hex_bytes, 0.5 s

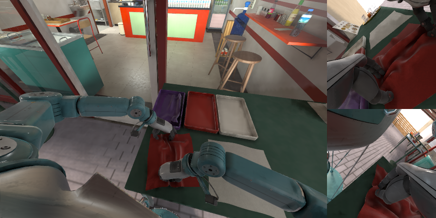R 25 521 126, 1 100 0, -99 1 12, 0, tips 15 44 122, 17 58 125, 5 55 124. L 2 521 307, 1 100 0, -100 1 2, 48, tips 15 -15 124, 21 -78 125, 4 -78 125. Base. Head 28 46. Camera 535, 0 72 69, 100 0 0

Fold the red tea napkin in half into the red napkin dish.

800800800800800800FFF8008008008008008008008008008038597F480080080055780389A80C80277780880078480C800800800800800
